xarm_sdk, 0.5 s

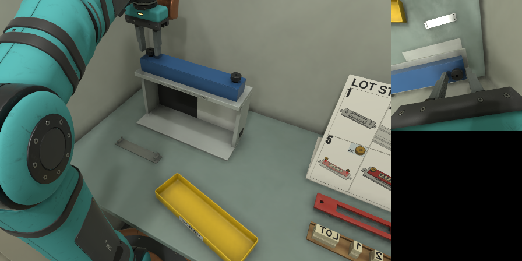R 526 107 255, 0 0 -100, 15 99 0, 43. Camera -112 -262 627, 68 24 -69, 34 -94 2
arm.set_servo_cartesian([525.8, 106.6, 255.2, -179.7, -0.1, 171.5])
arm.set_gripper_position(328)

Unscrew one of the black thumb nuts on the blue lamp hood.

arm.set_servo_cartesian([526.5, 107.3, 248.3, -180.2, -0.2, 171.6])
arm.set_gripper_position(305)
